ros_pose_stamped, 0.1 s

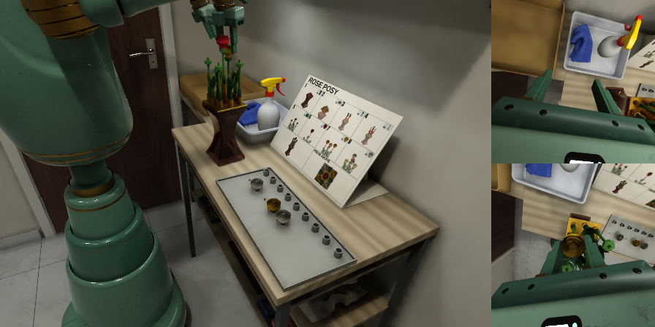R 486 7 1174, 9 3 -100, 42 -91 1, 37. L 566 262 1162, 38 -4 -93, -12 -99 0, 70. Base. Camera -7 -906 1393, 45 72 -53, 85 -52 1
right_pose: {position: {x: 0.4864, y: 0.0074, z: 1.1740}, orientation: {x: -0.976, y: -0.214, z: -0.048, w: 0.005}}
right_gripper: {position: 0.0373}
left_pose: {position: {x: 0.5659, y: 0.2616, z: 1.1618}, orientation: {x: 0.979, y: -0.058, z: 0.193, w: 0.011}}
left_gripper: {position: 0.0703}
base: {forward: 0.0000, left: 0.0000, turn_left: 0.000}

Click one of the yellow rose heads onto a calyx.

right_pose: {position: {x: 0.4866, y: 0.0075, z: 1.1708}, orientation: {x: -0.976, y: -0.214, z: -0.048, w: 0.004}}
right_gripper: {position: 0.0004}
left_pose: {position: {x: 0.5657, y: 0.2615, z: 1.1617}, orientation: {x: 0.979, y: -0.058, z: 0.193, w: 0.011}}
